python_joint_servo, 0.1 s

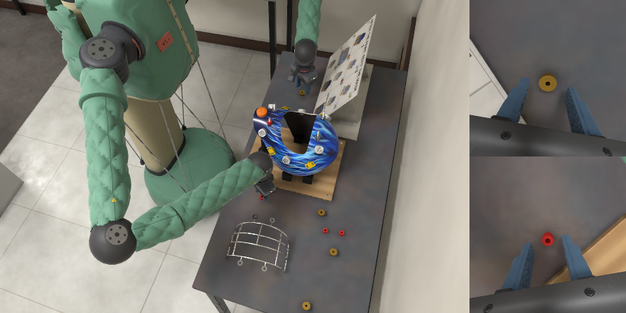R joints 76 58 -105 123 68 -72 9, 583 -259 757, 0 0 -100, -87 50 0, 37. L joints 89 57 -121 127 -112 65 -45, 548 260 762, 0 0 -100, -87 50 0, 48. Torso joints 675. Base. Camera 880 -822 2044, -30 44 -85, 90 43 -10
right.servo_j([1.328, 1.018, -1.836, 2.138, 1.189, -1.249, 0.152])
right.gripper.move(0.037)
left.servo_j([1.545, 1.002, -2.116, 2.213, -1.955, 1.134, -0.792])
left.gripper.move(0.048)
torso.move(0.675)
base.move(0.000, 0.000, 0.000)

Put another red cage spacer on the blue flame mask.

right.servo_j([1.316, 1.014, -1.838, 2.129, 1.178, -1.240, 0.152])
